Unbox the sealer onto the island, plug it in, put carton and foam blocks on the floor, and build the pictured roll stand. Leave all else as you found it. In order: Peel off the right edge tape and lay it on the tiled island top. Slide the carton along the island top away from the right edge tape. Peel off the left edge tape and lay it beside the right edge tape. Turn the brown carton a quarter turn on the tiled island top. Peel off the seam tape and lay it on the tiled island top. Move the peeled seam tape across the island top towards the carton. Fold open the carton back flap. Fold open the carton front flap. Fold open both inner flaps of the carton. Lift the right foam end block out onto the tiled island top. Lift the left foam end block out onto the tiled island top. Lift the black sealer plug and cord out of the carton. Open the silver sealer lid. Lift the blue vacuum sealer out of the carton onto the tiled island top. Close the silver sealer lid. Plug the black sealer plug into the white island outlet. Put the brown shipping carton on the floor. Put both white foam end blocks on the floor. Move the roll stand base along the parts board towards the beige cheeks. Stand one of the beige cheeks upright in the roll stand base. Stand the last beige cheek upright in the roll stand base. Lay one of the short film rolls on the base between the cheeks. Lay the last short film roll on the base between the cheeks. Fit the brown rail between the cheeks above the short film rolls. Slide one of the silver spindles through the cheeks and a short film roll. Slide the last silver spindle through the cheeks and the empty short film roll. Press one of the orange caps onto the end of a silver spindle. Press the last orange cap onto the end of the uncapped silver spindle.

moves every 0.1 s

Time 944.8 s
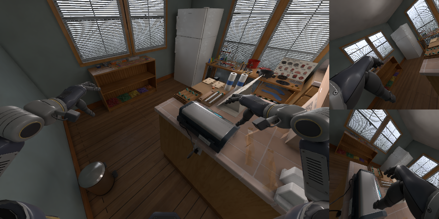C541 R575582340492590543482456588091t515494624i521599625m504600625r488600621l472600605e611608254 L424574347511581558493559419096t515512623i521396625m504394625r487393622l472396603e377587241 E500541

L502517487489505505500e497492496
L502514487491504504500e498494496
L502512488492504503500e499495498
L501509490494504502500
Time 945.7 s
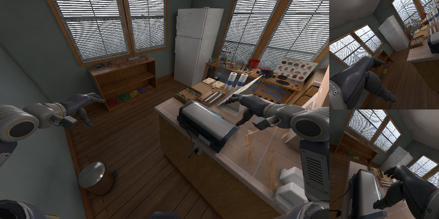C541 R575582340492590543482456588091t515494624i521599625m504600625r488600621l472600605e611608254 L425582341509590542482543412096t515512623i521396625m504394625r487393622l472396603e376584239 E500541

hold
hold
L500499498
hold
L501500498
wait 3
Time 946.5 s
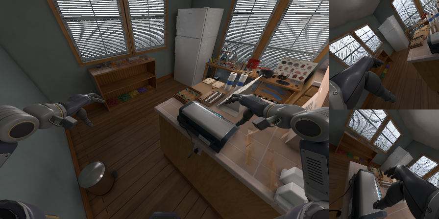C541 R575582340492590543482456588091t515494624i521599625m504600625r488600621l472600605e611608254 L425582341509590542482543412096t515512623i521396625m504394625r487393622l472396603e376584239 E500541

B499498499
B496494495
B493487490
B489479485
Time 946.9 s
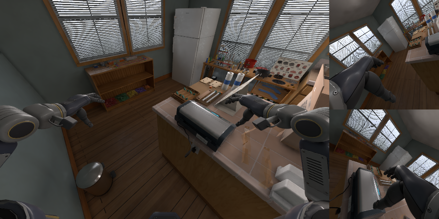C541 R575582340492590543482457588091t515494624i521599625m504600625r488600621l472600605e613608253 L426582340509590542482543412096t515512623i521396625m504394625r487393622l472396603e377584238 E500541

B485472480
L506497497 B481467475
B477461471
B474456467
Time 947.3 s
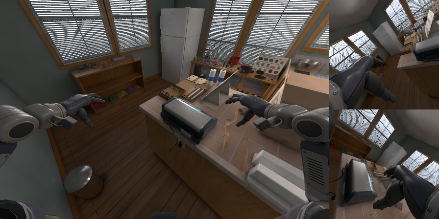C541 R576582339492590543482456588091t515494624i521599625m504600625r488600621l472600605e609608256 L426582340509590542482543412096t515512623i521396625m504394625r487393622l472396603e373584238 E500541

B472452464
B470449461
B468445459
B467443457
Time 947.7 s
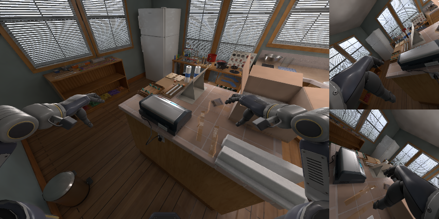C541 R575582339492590543482456588091t515494624i521599625m504600625r488600621l472600605e612608253 L425582340509590542482543412096t515512623i521396625m504394625r487393622l472396603e376584238 E500541

B466442456
B465441455
B465441455
B465442456
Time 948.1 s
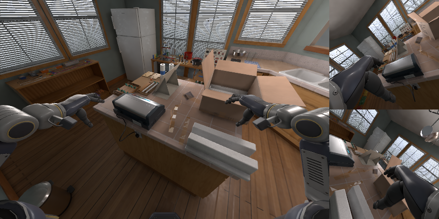C541 R575582340491590543482456588091t515494624i521599625m504600625r488600621l472600605e607608257 L425582340509590542482543412096t515512623i521396625m504394625r487393622l472396603e372584238 E500541

B466444457
B468447459
B471450462
B474453465
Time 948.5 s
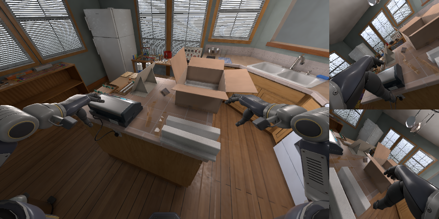C541 R575582340491590543482456588091t515494624i521599625m504600625r488600621l472600605e607608257 L425581341509590542482543412096t515512623i521396625m504394625r487393622l472396603e372584239 E500541

B476458469
B479464473
B483470477
B486476481
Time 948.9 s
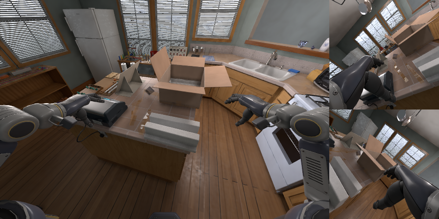C541 R575582340491590543482456588091t515494624i521599625m504600625r488600621l472600605e610608255 L425581341508590542482543412096t515512623i521396625m504394625r487393622l472396603e374584239 E500541

B490482487
B494489492
B498495497
B499496503
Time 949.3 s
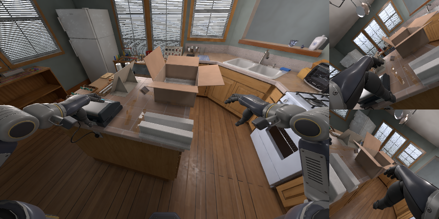C541 R575582340491590543482456588091t515494624i521599625m504600625r488600621l472600605e610608254 L425582341509590542482543412096t515512623i521396625m504394625r487393622l472396603e375584239 E500541

B500490509
B499482516
B498474522
B497467527
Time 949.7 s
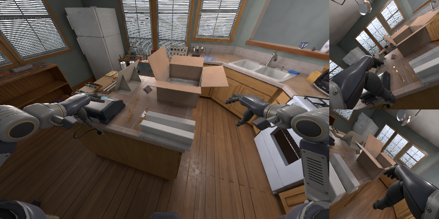C541 R576581340492590543482456588091t515494624i521599625m504600625r488600621l472600605e613608253 L426582340509590542482543412096t515512623i521396625m504394625r487393622l472396603e378584238 E500541

B497461533
B497456538
B497451543
B498446546
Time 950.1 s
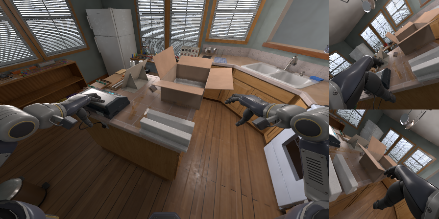C541 R575582340492590543482456588091t515494624i521599625m504600625r488600621l472600605e609608252 L425582341509590542482543412096t515512623i521396625m504394625r487393622l472396603e373584242 E500541

B498442550
B497439553
B497436555
B497435555
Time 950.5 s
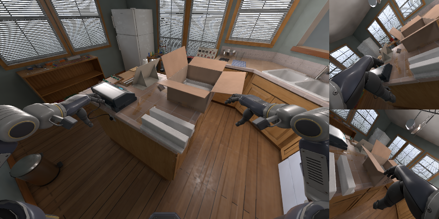C541 R575582340492590543482456588091t515494624i521599625m504600625r488600621l472600605e608608252 L425582341509590543482543412096t515512623i521396625m504394625r487393622l472396603e372584242 E500541

B497434556
B498435557
B498436556
B497437554
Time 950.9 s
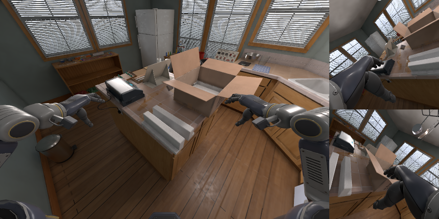C541 R575582340492590543482456588091t515494624i521599625m504600625r488600621l472600605e608608252 L425582341509590542482543412096t515512623i521396625m504394625r487393622l472396603e372584242 E500541

B497440551
B498444549
B497448545
B497452541
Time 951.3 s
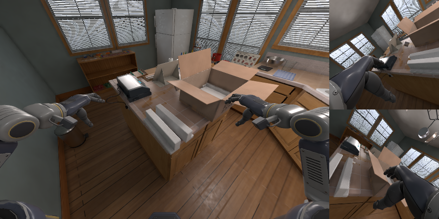C541 R575582340491590543482456588091t515494624i521599625m504600625r488600621l472600605e608608253 L425582341509590542482543412096t515512623i521396625m504394625r487393622l472396603e372584241 E500541

B497458536
B498464531
B498471525
B499478519
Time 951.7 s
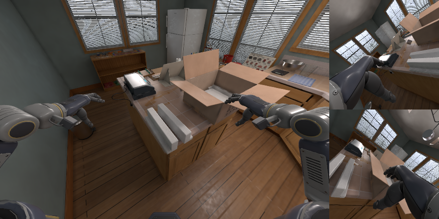C541 R575582340491590543482456588091t515494624i521599625m504600625r488600621l472600605e609608254 L425582341509590542482543412096t515512623i521396625m504394625r487393622l472396603e373584240 E500541

B499485513
B499492507
B500496503
B502495502
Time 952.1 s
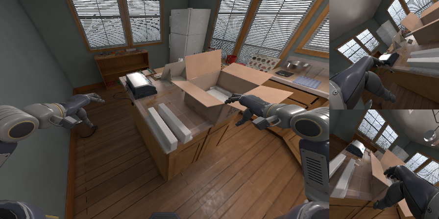C541 R575582340491590543482456588091t515494624i521599625m504600625r488600621l472600605e611608254 L425582341509590542482543412096t515512623i521396625m504394625r487393622l472396603e375584239 E500541

B503488505
B505481508
B507474510
B509468512
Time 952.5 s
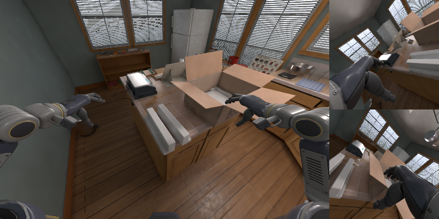C541 R576582340492590543482456588091t515494624i521599625m504600625r488600621l472600605e611608253 L426582341509590542482543412096t515512623i521396625m504394625r487393622l472396603e375584240 E500541

B511463514
B513458517
B514453519
B515449521
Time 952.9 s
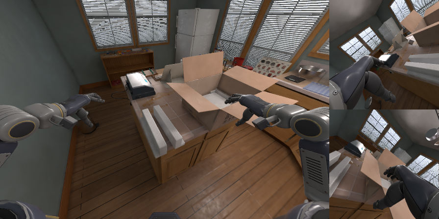C541 R575582340492590543482456588091t515494624i521599625m504600625r488600621l472600605e609608253 L425582341509590542482543412096t515512623i521396625m504394625r487393622l472396603e374584239 E500541

B516445522
B518442523
B519439524
B519437525
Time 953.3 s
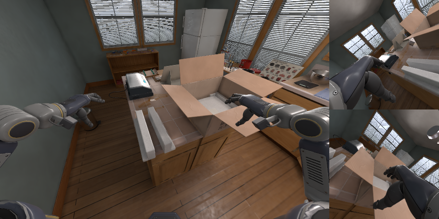C541 R575582340492590543482456588091t515494624i521599625m504600625r488600621l472600605e608608252 L425582341509590543482543412096t515512623i521396625m504394625r487393622l472396603e372584240 E500541

B519435526
B520434527
B521433527
B520433527
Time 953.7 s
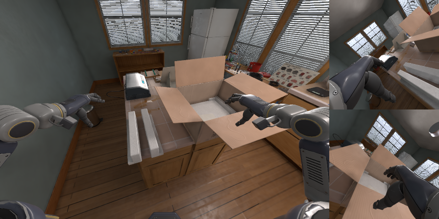C541 R575582340492590543482456588091t515494624i521599625m504600625r488600621l472600605e608608252 L425582341509590543482543412096t515512623i521396625m504394625r487393622l472396603e372584240 E500541

B520435526
B520436526
B519438525
B517441524
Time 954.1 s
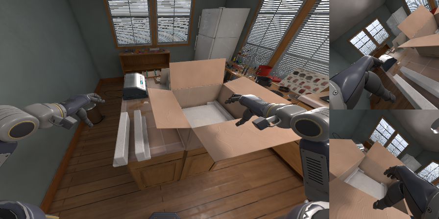C541 R575582340491590543482456588091t515494624i521599625m504600625r488600621l472600605e608608252 L425582341509590542482543412096t515512623i521396625m504394625r487393622l472396603e372584239 E500541

B517444522
B516448521
B514452519
B512457517
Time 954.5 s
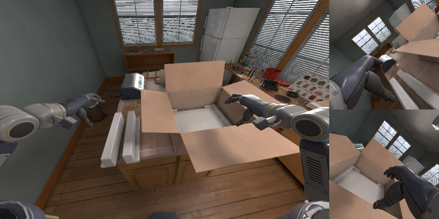C541 R575582340491590543482456588091t515494624i521599625m504600625r488600621l472600605e608608252 L425582340509590542482543412096t515512623i521396625m504394625r487393622l472396603e372584239 E500541

B511461516
B510467514
B508473511
B506479508
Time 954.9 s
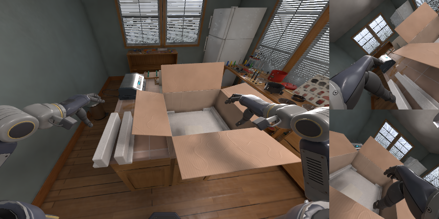C541 R575582340491590543482456588091t515494624i521599625m504600625r488600621l472600605e610608254 L425581340509590542482543412096t515512623i521396625m504394625r487393622l472396603e374584239 E500541

B504485506
B502492503
B501496501
B500492501
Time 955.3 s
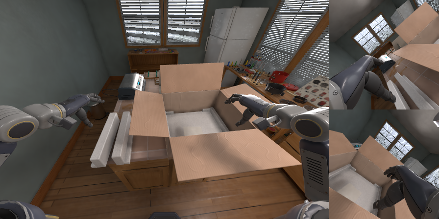C541 R575582340492590543482456588091t515494624i521599625m504600625r488600621l472600605e611608254 L425582340509590542482543412096t515512623i521396625m504394625r487393622l472396603e375584239 E500541

B500482504
B501471506
B502461508
B502453509
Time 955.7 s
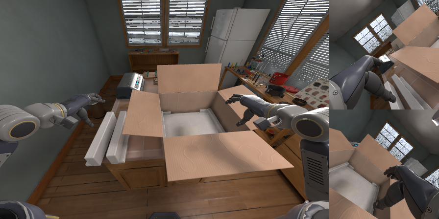C541 R576582340492590543482456588091t515494624i521599625m504600625r488600621l472600605e610608253 L426582341509590542482543412096t515512623i521396625m504394625r487393622l472396603e374584240 E500541

B502446510
B502442511
R498499498500500500500 B502440512
B502440512
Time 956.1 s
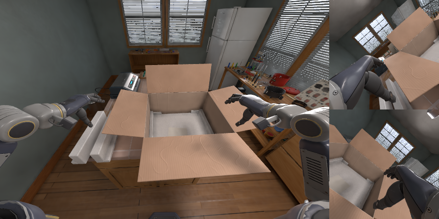C541 R575582340491590543482456588091t515494624i521599625m504600625r488600621l472600605e608608253 L425582340509590542482543412096t515512623i521396625m504394625r487393622l472396603e372584239 E500541

B502441511
B502444511
B502449510
B501456509
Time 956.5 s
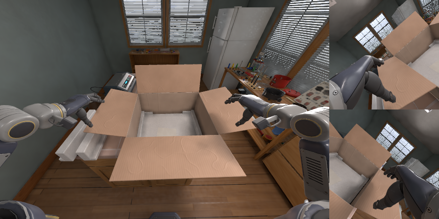C541 R575582340491590543482456588091t515494624i521599625m504600625r488600621l472600605e608608254 L425581341509590542482543412096t515512623i521396625m504394625r487393622l472396603e372584239 E500541

B501464507
B501474505
B501485503
B500495501
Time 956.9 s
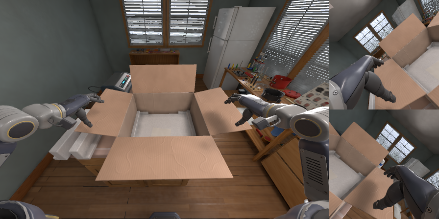C541 R574582340491590543482456588091t515494624i521599625m504600625r488600621l472600605e609607254 L424581340508590542482543412096t515512623i521396625m504394625r487393622l472396603e374584239 E500541

hold
hold
hold
hold
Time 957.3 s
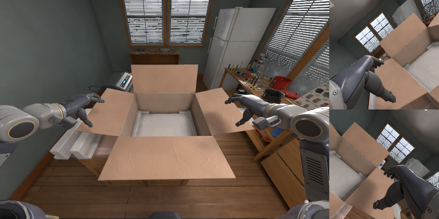C541 R575582340492590543482456588091t515494624i521599625m504600625r488600621l472600605e612608254 L425582340509590542482543412096t515512623i521396625m504394625r487393622l472396603e376584239 E500541

hold
hold
hold
hold
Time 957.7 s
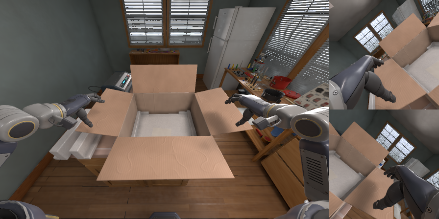C541 R575582340491590543482456588091t515494624i521599625m504600625r488600621l472600605e611608254 L425582340509590542482543412096t515512623i521396625m504394625r487393622l472396603e375584239 E500541

hold
hold
hold
hold
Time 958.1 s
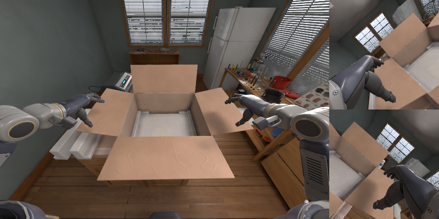C541 R575582340491590543482456588091t515494624i521599625m504600625r488600621l472600605e611608254 L425582340509590542482543412096t515512623i521396625m504394625r487393622l472396603e376584239 E500541

hold
hold
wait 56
R506499502498505506500t500498500i500502500m500502500r500502500l500502499 L494498501498495494500t500495501i500501500m500501500r500504500l500502501
R513497505495510512500 L487497504495490488500t500490503i500503501m500502500
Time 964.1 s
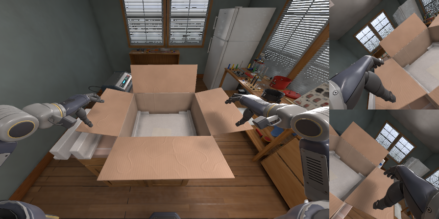C541 R576582340489590542486457589092t515493624i521600625m504600625r488600622l472600605e611608254 L424581341511590542486543411096t515511623i521397625m504394625r487395622l472397603e376584239 E500541

R517497507494512516500r500502500 L483497506494488484500t500498501m500503500r500502500
R519497507493514518500 L481497507494486482500t500501500m500503500r500501500
R519497507492514519500 L481497506493485481500e499498503
R519497507493514519500 L481497506493485481500e499497504
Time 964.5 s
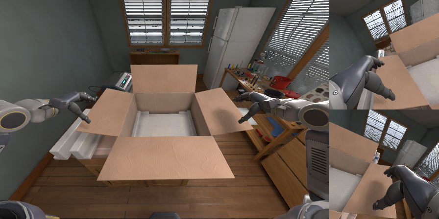C541 R583581343475590536512466593094t515492624i521601625m504601625r488602622l472601604e612606257 L418581344525590537512535407094t515508624i521399626m504397625r487397622l472401605e376584240 E500541

R519498507493515518500 L481497506493486481500e499497504
R518498507493515518500 L481498506493486481500
R517499507493515519500 L481498506493485481500
R517500507493515519500 L482499506493485481500
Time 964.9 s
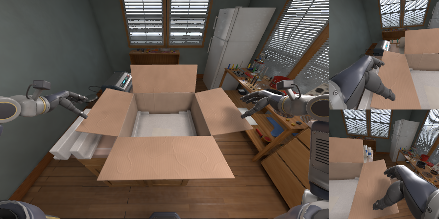C541 R591580347455583534544487589094t515492624i521601625m504601625r488602622l472601604e612604260 L409579347545582535544513411095t515508624i521399626m504398625r487398622l472401605e375583242 E500541

R517500507493514518500e503493505 L483500505493485482500
R517500507493514518500 L483500505493485482500
R516500506492515518500 L483500505493486481500e499496505
R515500507492515519500 L483500506493486481500
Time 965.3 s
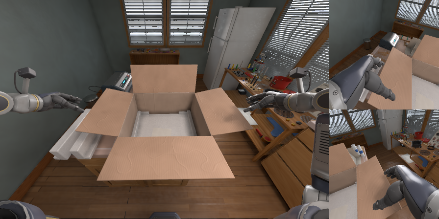C541 R598580351441572537563512577094t515492624i521601625m504601625r488602622l472601604e613602262 L402579350560571538563488423095t515508624i521399626m504398625r487398622l472401605e375582244 E500541

R516501507493514519500 L484501506493485482500
R515501507493514518500 L484501506493485482500
R515501507493515518500 L484501506493485481500
R515501507493515518500 L484502505493485481500e499496505
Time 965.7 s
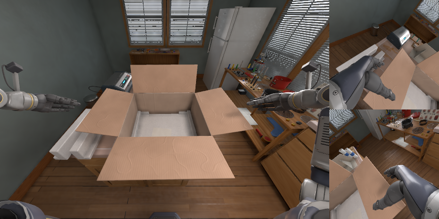C541 R603580355432559543570536561094t515492624i521601625m504601625r488602622l472601604e613600266 L396579354568558544571463440095t515508624i521399626m504398625r487398622l472401605e375582247 E500541

R514502507493514518500 L485502505493486482500
R514502508493514519500 L485502506493486482500
R514502508493515519500e501493507 L486502507493485481500
R514502508492515518500 L485503507493485481500
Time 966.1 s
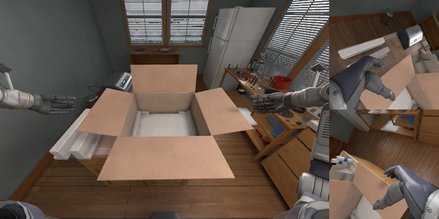C541 R610580360427541555566566537094t515492624i521601625m504601625r488602622l472601604e613598269 L388580358572541556566434464095t515508624i521399626m504398625r487398622l472401605e375580250 E500541

R514503508492514518500 L485503506493485481500
R514503508493514519500 L485503506493485482500
R514503508493515519500 L486503507493486482500
R513505509493515518500 L487505507494486481500e501498509
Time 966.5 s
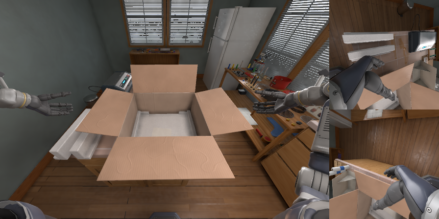C541 R617581364431528567549586515094t515492624i521601625m504601625r488602622l472601604e613595273 L381581362567528568549414486095t515508624i521399626m504398625r487398622l472401605e375580255 E500541

R509513510493513517500 L490514508494487482500
R505523510494510516500 L495524509494489483500
R495536509496505512500 L504537509496495488500
R486543509498500506500e488521498 L514543509498501494500
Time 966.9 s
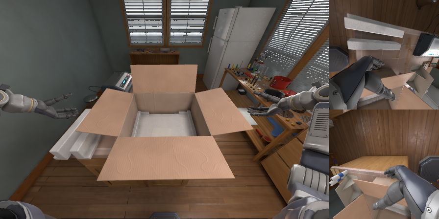C541 R619591369436518574528596501094t515492624i521601625m504601625r488602622l472601604e609599275 L379592366562518576528404500095t515508624i521399626m504398625r487398622l472401605e378585258 E500541

R479533510499497502500 L521532511499503498500
R475517511499497501500 L525517513e505507510
R473509513500498500500 L527509513500502500500e504503511
R473507513500498500500t500506500i500495500m500496500r500496500l500498501 L528506513499502500500t500497500i500501500m500504500r500504500l500504502e504501513
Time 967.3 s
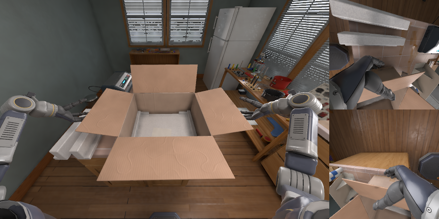C541 R610601374433518572526597500094t515492624i521601625m504602625r488602622l472601604e605604276 L388601371565518574526403500095t515508624i521399626m504398625r487398622l472401605e380591261 E500541

R473505513499498499500t500507500i500494500m500495500r500495500l500497501 L527505514499502501500t500496500i500502500m500505500l500505502e504499515
R474502511499497497500t500506500i500494500m500495500r500495500 L525501513500503503500t500496500i500501499m500505500r500504500l500505502
R481492506499497492500t500506500i500494500m500495500r500495500l501500500 L518492507499503508500t500496500m500505500r500505500
R488482501499497488500t500507500i500494500m500495500r500495500l500496502 L511482501498503513500t500496500m500505500l500506502
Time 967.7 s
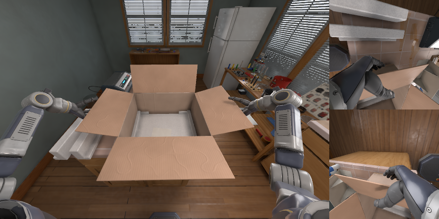C541 R598602380431523569532595500079t515500624i521593625m504595625r488596621l472599605e602604280 L400602377567523571532405501083t515503625i520405627m504404625r488403622l472406607e381589266 E500541

R489478499499497486500t500507500i500494500m500495500r500495500l500488504 L510478499498503514500t500496500i501496498m500505500r500505500l500510502
R489478499499497485500t500506500i500494500m500495500r500495500l500501500 L510478499498503514500t500496500i501491498m500505500r500505500
R488479500499497485500t500506500i500494500m500495500r500495500l500498501 L511480500498503514500t500496500m500505500r500505500l500505500
R488480500499498485500t500505500i500494500m500495500r500495500l501491501 L512481500498503515500t500496500m500505500r500505500l500504500e499474512
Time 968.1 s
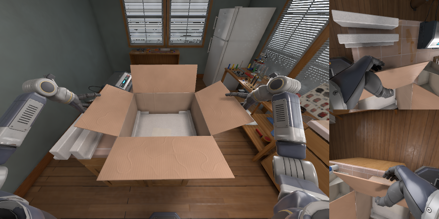C541 R593595380434537565550587500065t515508624i521586625m504590625r488590621l472595607e604597284 L404594378564537567549413501077t515498625i521401626m504410625r488409622l472416609e380578271 E500541

R487481499498497485500t500505500i500494500m500495500r500495500l501495502 L513481499498503515500t500496500m500505500r500505500l500504500e500472512
R487481498498497486500t500504500i500495500m500495500r500495500l500495500 L515481499497503514500t500496500m500505500r500505500l500505500e503473515
R486481498498497486500t500504500i500495500m500495500r500495500l500496500 L515481499497503514500t500496500m500505500r500505500l500504500e505474516
R485482499497497486500t500503500i500495500m500495500r500495500e500476513 L516482499497504514500t500496500m500505500r500505500l500505500e507474516
